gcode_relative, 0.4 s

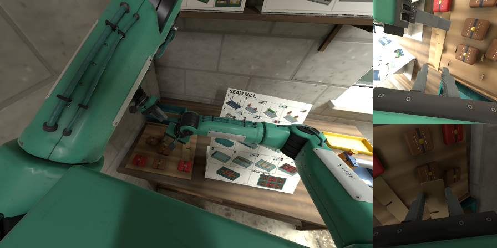R 447 211 996, 5 51 -86, -5 86 51, 39. L 525 276 1063, 4 -64 -76, -5 76 -64, 26. Base. Head 17 49. Camera 131 24 1532, 63 19 -75, 29 -96 0

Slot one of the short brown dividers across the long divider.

T1 G91 G1 X7.3 Y11.1 Z22.1 A11.0 B0.4 C0.1 S34.1
T2 G91 G1 X-0.1 Y-0.4 Z0.2
